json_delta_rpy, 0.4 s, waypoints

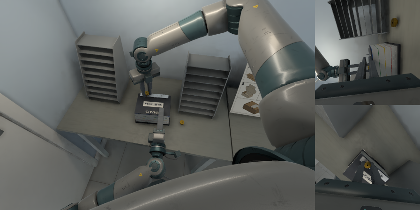R 588 -118 120, 0 0 -100, 17 -98 0, 23. L 464 -157 110, 92 -40 1, 1 -1 -100, 10. Base. Camera 121 -23 711, 53 -18 -83, -31 -95 0

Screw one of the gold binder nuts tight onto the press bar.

{"right": {"position": {"x": 0.9, "y": 0.4, "z": -1.0}, "rotation": {"roll": 0.0, "pitch": 0.1, "yaw": -57.4}, "grip": 0.14}, "left": {"position": {"x": -0.2, "y": 0.3, "z": -3.6}, "rotation": {"roll": 0.2, "pitch": 0.5, "yaw": 0.0}, "grip": 0.09}}
